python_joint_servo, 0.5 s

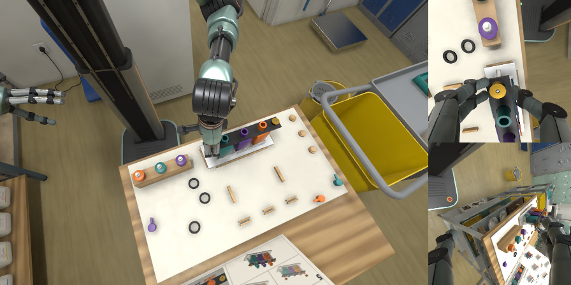R joints -42 8 136 55 -90 -83, 188 -76 196, -3 76 -65, 1 65 76, 126, tips 0 -75 146, 12 74 147, -12 74 147. L joints -16 37 120 35 -98 16, 334 354 143, 0 0 -100, -100 3 0, 32, tips 0 24 146, 12 -24 147, -12 -25 147. Torso joints 945. Base. Camera 552 303 692, -37 11 -92, 17 98 5
right.servo_j([-0.735, 0.142, 2.373, 0.964, -1.567, -1.448])
right.gripper.move(0.126)
right.move_thumb(0.000, -0.075, 0.146)
right.move_index(0.012, 0.074, 0.147)
right.move_middle(-0.012, 0.074, 0.147)
left.servo_j([-0.285, 0.643, 2.087, 0.617, -1.706, 0.276])
left.gripper.move(0.032)
left.move_thumb(0.000, 0.024, 0.146)
left.move_index(0.012, -0.024, 0.147)
left.move_middle(-0.012, -0.025, 0.147)
torso.move(0.945)
base.move(0.000, 0.000, 0.000)

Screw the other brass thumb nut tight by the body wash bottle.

right.servo_j([-0.734, 0.140, 2.374, 0.961, -1.569, -1.448])
left.servo_j([-0.264, 0.897, 2.058, 0.855, -1.625, 0.494])
left.gripper.move(0.031)
left.move_thumb(0.000, 0.025, 0.146)
left.move_middle(-0.012, -0.024, 0.146)
